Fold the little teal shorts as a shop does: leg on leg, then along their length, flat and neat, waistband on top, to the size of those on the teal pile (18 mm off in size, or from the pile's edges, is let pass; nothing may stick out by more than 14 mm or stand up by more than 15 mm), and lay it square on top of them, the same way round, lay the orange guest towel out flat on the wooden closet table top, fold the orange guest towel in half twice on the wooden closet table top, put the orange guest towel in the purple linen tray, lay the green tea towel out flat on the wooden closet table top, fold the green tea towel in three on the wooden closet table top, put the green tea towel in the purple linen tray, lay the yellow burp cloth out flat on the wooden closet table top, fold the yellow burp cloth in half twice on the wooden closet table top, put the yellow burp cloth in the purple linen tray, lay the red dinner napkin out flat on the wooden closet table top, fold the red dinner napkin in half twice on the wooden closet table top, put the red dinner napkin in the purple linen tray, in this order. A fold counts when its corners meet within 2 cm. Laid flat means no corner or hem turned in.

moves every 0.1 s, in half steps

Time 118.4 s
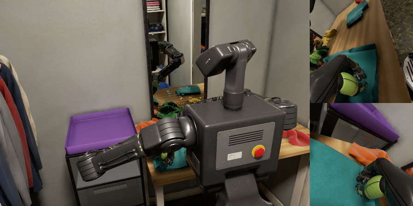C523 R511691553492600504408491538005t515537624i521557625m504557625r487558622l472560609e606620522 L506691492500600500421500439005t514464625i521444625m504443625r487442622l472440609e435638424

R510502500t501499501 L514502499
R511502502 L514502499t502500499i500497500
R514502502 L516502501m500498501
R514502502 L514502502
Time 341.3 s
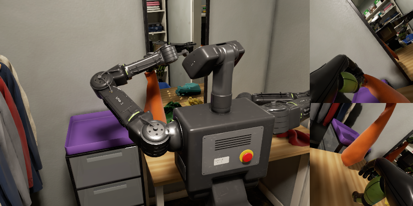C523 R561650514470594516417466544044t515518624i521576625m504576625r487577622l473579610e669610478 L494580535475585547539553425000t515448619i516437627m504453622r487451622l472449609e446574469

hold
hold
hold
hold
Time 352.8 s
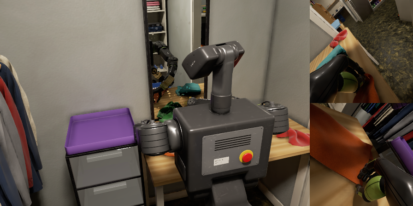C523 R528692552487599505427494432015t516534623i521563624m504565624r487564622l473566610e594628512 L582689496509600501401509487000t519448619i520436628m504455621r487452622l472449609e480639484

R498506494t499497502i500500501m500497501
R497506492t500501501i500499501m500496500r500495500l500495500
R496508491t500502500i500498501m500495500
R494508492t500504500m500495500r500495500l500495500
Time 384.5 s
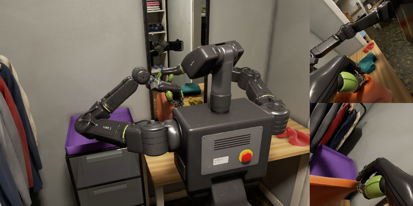C523 R504611561453588506413453511001t514541622i522557625m504558625r487553622l472555610e608593515 L520610488525597508408526471000t518447619i521436628m504455621r487452622l472449609e428612456

hold
hold
hold
hold
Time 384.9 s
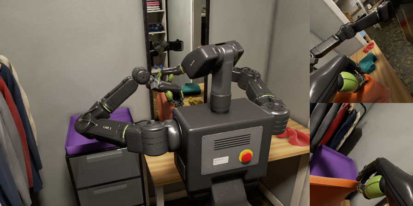C523 R504611561453588506413453511001t514541622i522557625m504558625r487553622l472555610e608593515 L520610488525597508408526471000t518447619i521436628m504455621r487452622l472449609e428612456

hold
hold
hold
hold
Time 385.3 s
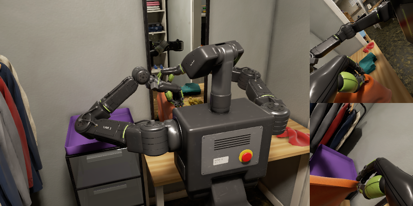C523 R504611561453588506413453511001t514541622i522557625m504558625r487553622l472555610e608593515 L520610488525597508408526471000t518447619i521436628m504455621r487452622l472449609e428612456

hold
hold
hold
R524500505500500497500 L524502505
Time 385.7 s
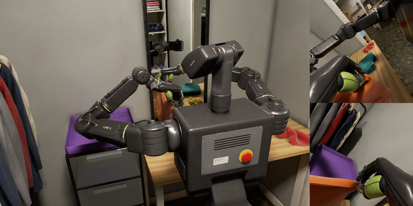C523 R504611561453588506413453511001t514541622i522557625m504558625r487553622l472555610e608593515 L520610488525597508408526471000t518447619i521436628m504455621r487452622l472449609e428612456

R549502513 L548504512
R578504525499500498500e541506495 L575506525e545488559
R592506532499500498500 L591508533500502500500
R592508532499500496500 L595510532
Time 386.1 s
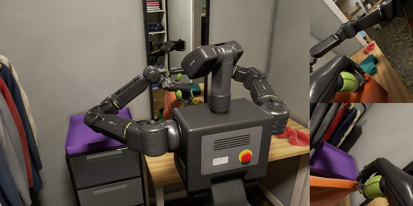C523 R518612566455589506412455512001t514541622i522557625m504558625r487553622l472555610e616594514 L534612493525597507408526472000t518447619i521436628m504455621r487452622l472449609e437610468

R584510527499500496500 L590514528503502500500
R577512523499500496500t503512496 L579516524
R571514520499500496500e526506496 L571516522502502499500
R564516520499500496500e519502496 L561514520
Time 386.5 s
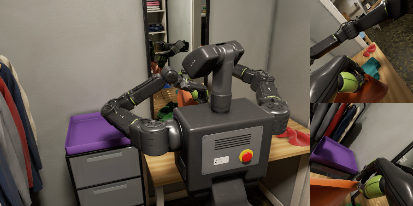C523 R535615572458590505410457512001t514542623i522557625m504559625r487553622l472555610e624597512 L551616500524597507407525473000t518447619i521436628m504455621r487452622l472449609e451609479

R556516519501500494500m500495498 L555514517
R545520514500500493500r500499500 L543518515500502500500
R534516510 L534516512
R524518505499500496500i499491497m500494498 L523518508502502499500
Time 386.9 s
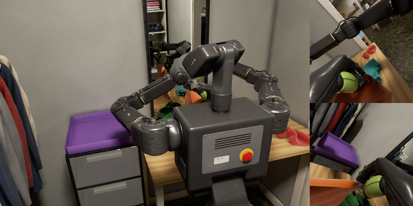C523 R546619576461592505409460512001t514542623i522557625m504559625r487552622l472555610e627598511 L562619504524597507406525475000t518447619i521436628m504455621r487452622l472449609e459610484

R513518501499500496500 L515520504500502497500
R503520500499502496500 L504520499
R497522500500504497500l500499500 L499520496
R492522496500506497500t503513495 L494522495
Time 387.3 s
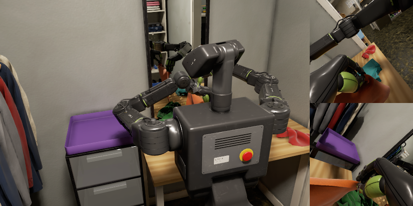C523 R548624577463593505408463513001t514541623i522557625m504558625r487552622l472554610e628600511 L564624504525597507407526475000t518447619i521436628m504455621r487452622l472449609e461614485

R491524494 L490524497
R488524494500506500500 L488524497
R484524495500506500500 L482526496
R481526494500506500500 L478528494
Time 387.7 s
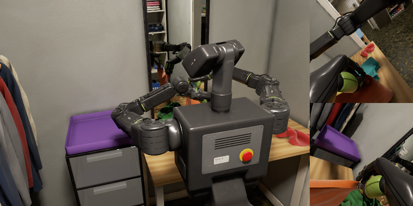C523 R546630576464593507408464517001t514541623i522557625m504558625r487552622l472554610e629603511 L561630504525597507407526475000t518447619i521436628m504455621r487452622l472449609e458618482

R475528493499506498500 L475530493
R470530492500506497500e489506505 L471532494
R464530492502506499500e485504506 L465534493
R459532491e480508507 L459534491
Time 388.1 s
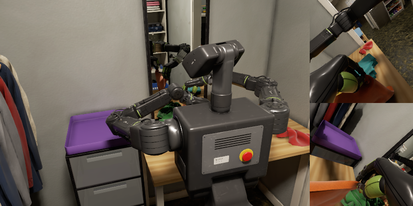C523 R540637575466594508409465521001t514541623i522557625m504558625r487552622l472554610e627604512 L555637503525597507407526475000t518447619i521436628m504455621r487452622l472449609e452623478

R452534488500504500500 L453532487
R447536485499506498500 L447532485
R441536481500506497500 L438534483
R432536478502506499500 L431536481e442512438
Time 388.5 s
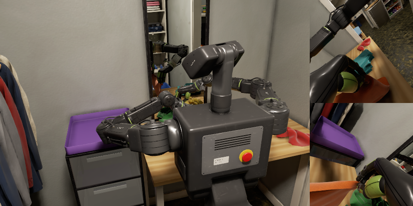C523 R529645573467594509409466525001t514541623i522557625m504558625r487552622l472554610e622606513 L544645501525597507407526475000t518447619i521436628m504455621r487452622l472449609e442628468

R429536478500506500500 L429536478e443506433
R439530480500504500500 L439530480
R455520486500504500500 L452522485
R477510492 L476510491
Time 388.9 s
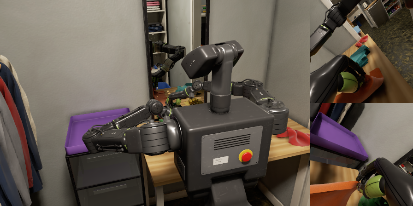C523 R515652569468594510410466528001t514541623i522557625m504558625r487552622l473554610e614607515 L531652497525596507407526475000t518447619i521436628m504455621r487452622l472449609e432629455

R495500496 L495502496
hold
hold
hold
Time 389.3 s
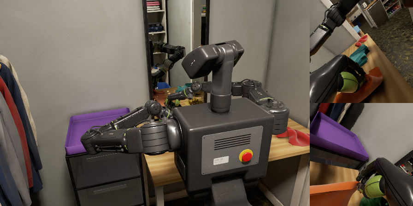C523 R515653569467594510410466528001t514541623i522557625m504558625r487552622l472554610e613607515 L530652497525597507407526475000t518447619i521436628m504455621r487452622l472449609e431629454

hold
L499498498
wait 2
L502498499
hold
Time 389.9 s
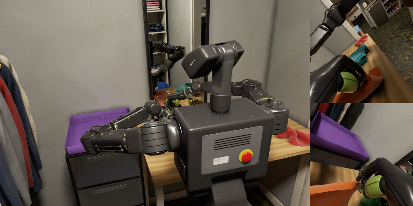C523 R514653569467594510410466528001t514541623i522557625m504558625r487552622l472554610e613607515 L530652497525597507407526475000t518447619i521436628m504455621r487452622l472449609e431629454

hold
R500498497 L500500497
R495504496 L495504496
R488512494500502500500 L486512495
R480522493502504499500 L478522494
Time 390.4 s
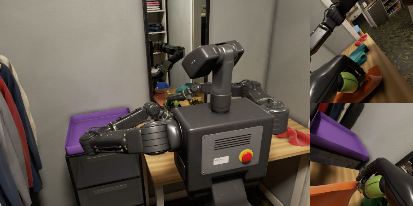C523 R513655568468594510411466529001t514541623i522557625m504558625r487552622l472554610e612608515 L527654497525597507407526475000t518447619i521436628m504455621r487452622l472449609e430630452

R472528493502506499500 L473528490500500503500
R470530492500506500500e470502502 L470532490
R469530491501506502500 L471532491
R470528490501506502500 L471532494
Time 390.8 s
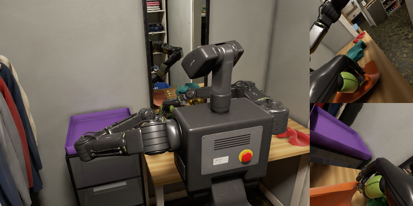C523 R506662567468594512412466533001t513541623i522556625m504558625r487552622l473554610e606608516 L521661495524597507406525475000t518447619i521436628m504455621r487452622l472449609e427631445

R470530490500506500500 L471532494500502503500
R471530491500506500500 L471532491
R470530492500506500500 L473530490
R470532490500506500500 L473532490
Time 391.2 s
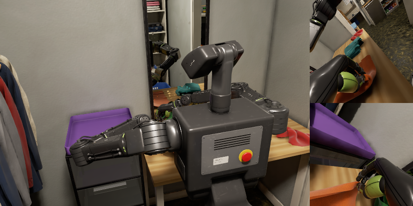C523 R499669566469594513413466537001t513541623i522556625m504558625r487552622l472554610e599610516 L514669494523597506406524476000t518447619i521436628m504455621r487452622l472449609e424631439

R472532488503506500500 L474534492500500503500
R472530488503506500500 L472534493
R470528490500506500500 L471532491
R470530492500506500500 L471530491
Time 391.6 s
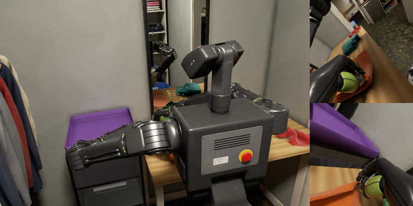C523 R492676564469594515415466540001t513541623i522556625m504558625r487552622l473554610e591610515 L508676492522597506406523476000t518447619i521436628m504455621r487452622l472449609e422632433

R470532492500506500500 L472530493500500503500
R471532491500506500500 L472530493
R471532491500506500500 L472530493
R473532490501506502500 L472530493
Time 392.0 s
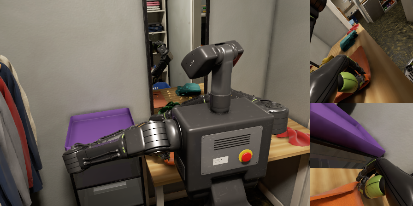C523 R485685562470594516417466544001t513541623i522556625m504558625r487552622l473554610e578612512 L500684491521598506405522476000t518447619i521436628m504455621r487452622l472449609e421632427

R473532490501506502500 L474530492500500503500
R477522492 L479524491
R485516493500502500500 L485516493
R495506496502502499500 L493508498
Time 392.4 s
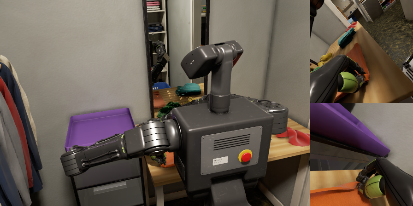C523 R481689561470594516418466546001t513541623i522557625m504558625r487552622l473554610e573616510 L497688489520598506405521476000t518447619i521436628m504455621r487452622l472449609e421632425

hold
R502496496 L502498499
hold
hold
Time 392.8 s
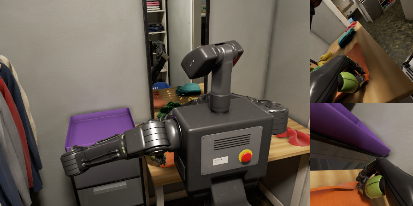C523 R481689561471594517418466546001t513541623i522557625m504558625r487552622l473554610e571614509 L496689489520598506405521476000t518447619i521436628m504455621r487452622l472449609e421632424

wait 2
R505496496 L504498499
hold
R505496496
hold
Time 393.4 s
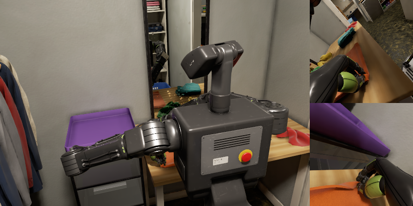C523 R481689561471594517418466546001t513541623i522556625m504558625r487552622l473554610e571613509 L497689490520598506405521476000t518447619i521436628m504455621r487452622l472449609e421632425

hold
hold
R500498497t503510496i499493497 Lt501484491i499527490m500499501r500499500
Rt503508497i499494498m500496498 L500498497t499497498i500518493m500493502r500494500l500495501
R498498497t503505499i499496499m500497499r500502500l500502500 L498498497t497513504i499508497m500487504r500493500l500491501
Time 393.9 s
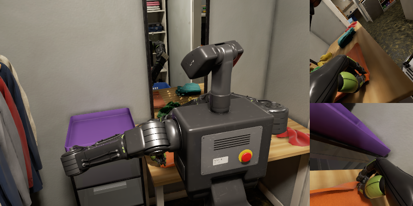C523 R481689561471594517418466546001t513541623i521557625m504558625r487552622l473554610e571613509 L497689490520598506405521476000t519448619i524437628m504454622r487450622l472448609e421632425

Rt502496501i500502500m500502500r500508500l499508500e510524500 L495498496t496518505i497504498m500487504r500493500l500490500
R498498497t502490501i500506500m501505500r501507499l500511500 L495498496t497525506i498500498m500487503r500490500l500493500
R500498500t502490501r500508500l500508500 L496498498t499521503i498500497m500488502l500494500
R498498497498500501500t500488501i500509500m500508500r500509500l500507500 L496498498t500516501i498495498m500484502r500489500l500492500
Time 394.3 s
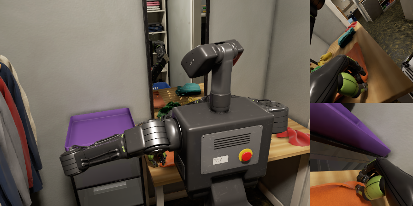C523 R480689561471594517418466546013t515534624i521561625m504562625r488559621l472563610e572617509 L495689489520598506405521476018t515471625i521435626m504440624r487439622l472438610e421631424

Rt500493501i500505500m500505500l500506500 L494498499t500503499i499498498r500494500
R502494496t500491500i500506500m500506500r500507500l500507500 L496496498t501501499i499496498m500485501r500493500l500493500
R502490496t500493500 L498492497m500488501
R504476495r500503500e508484507 L499480498
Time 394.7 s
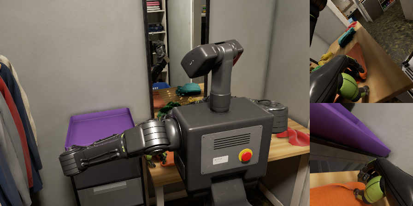C523 R479689562470594517418466546030t515524624i521568625m504569625r487569621l472571610e573618509 L494688489520598506405521476034t515476624i520426624m504428625r487431622l472429610e420630423

R506464491t501500500e518478511 L497470500i500504500m500494501
R509454491t500502500e527478513 L499460498i500506500m500496501
R510450490e531484512 L500454500500498500500i500507500m500498501
R513454491499502498500e530490510 L501460502500494500500m500501501
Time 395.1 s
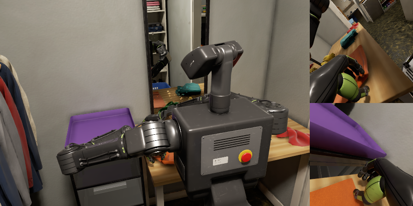C523 R480680561470594517418466546031t515524624i521569625m504569625r487570621l472572610e578614512 L493681489520598506405521475034t515476624i521431624m504423626r487430622l472428610e419627422

R515464489499506498500i500501500l500501500 L502466503498488501500t500499500i500498501m500499500r500501500
R516472488498510497500 L502472506497478502500t501490498i500501500m500503499
R521476487495512496500r500501500 L503476508497470502500t500499500i500498501m500502499r500502500l500502500
R525476487494514495500 L504476509498466501500t500495499i500502500m500504499r500502500
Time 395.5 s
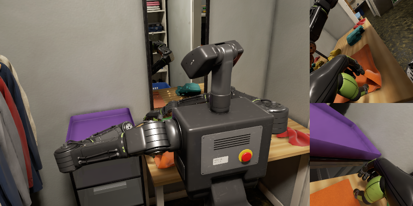C523 R483674559474595517421469552031t515524624i521570625m504569625r487570621l472572610e584613513 L493675491518598507410519461028t516471623i520431625m504425625r487431622l472429610e418624421

R532478486494516495500t500499500m500501500 L507476512498466501500t499503501i500498501m500501500
R537476486495516496500 L506478515498466504500t499505501m500504500r500497500l500497500
R544476485496516495500l500501500 L507478517498466504500m500503500
R547478483495514494500 L510478520498466501500m500502500e501496514
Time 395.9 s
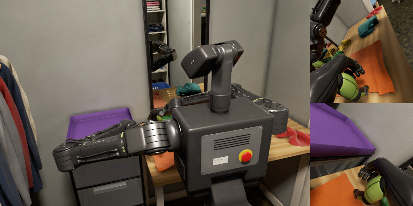C523 R491669556479596516427474563032t515523624i521570625m504570625r487571621l472573610e592610515 L494670494514599509422517439031t515475624i521430626m504429625r487430622l472428610e418622421

R551480482494514495500i500501500m500501500r500501500 L511478522498466501500
R557480480494514495500 L511478525497466502500
R563482481495516494500t500499500e544478503 L510480527497464502500t500501500l500499500
R567484480495516494500e547478500 L511482532497464502500
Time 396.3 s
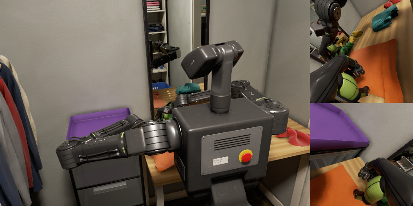C523 R503665552484598514433479572033t515523624i521571625m504571625r487572621l472573610e601606516 L495666500510599510440514421032t515477624i521430626m504429625r487429622l472427610e419624426

R570484481494514495500l500501500e549480499 L511482532498466501500i500499500m500499500r500499500
R573486481494514495500e554482495 L512484536498466501500
R576490479494516495500i500501500r500501500e557484493 L513488538498466504500t501501500
R583492474494516495500e562488490 L515490541498464504500
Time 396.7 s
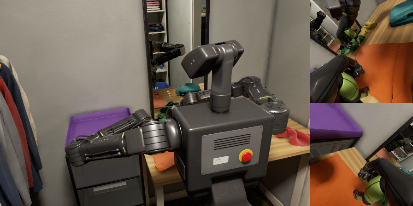C523 R519663548489599512442484580034t515522624i521571625m504571625r487572621l472574610e614603515 L497663508506599510462512408034t515477624i521429626m504428625r487428622l472426610e423629437

R586490472495514494500t500499500m500501500e567486486 L516488543498466504500i500499500m500499500l500499500
R592494470495514494500e569488482 L516492543497466502500t500501500
R593494472494514495500e572490477 L516492543498466501500
R579498477495512496500e561494478 L513494535500472503500
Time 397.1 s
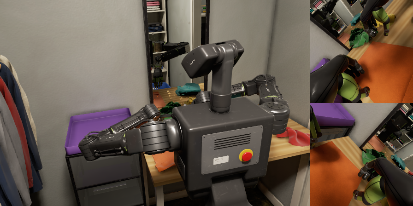C523 R540662542494599509451490587035t515522624i521572625m504572625r487573622l472574610e632600510 L500662518502600509490509401036t515479624i521428626m504428625r487428622l472425610e433634453

R559500482495508496500e541496482 L509496523500482503500
R530498490498504497500 L504496512500490503500
R511502495499502498500
hold
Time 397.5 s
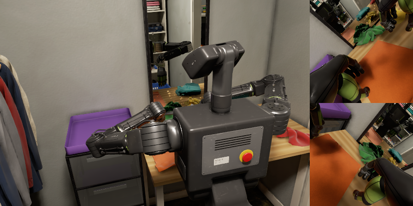C523 R546662540496600508454491588035t515522624i521572625m504572625r487573622l472574610e635600508 L501661521500600509496509400036t515479624i521428626m504428625r487428622l472425610e435635456

R499498498 L500498497
hold
hold
R499498498
R497498500
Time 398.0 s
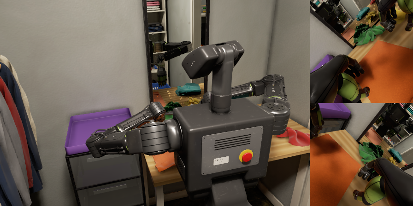C523 R546662540496600508454491588035t515522624i521572625m504572625r487573622l472574610e635600508 L501662521500600509496509400036t515479624i521428626m504428625r487428622l472425610e435635456

hold
hold
hold
B496501500
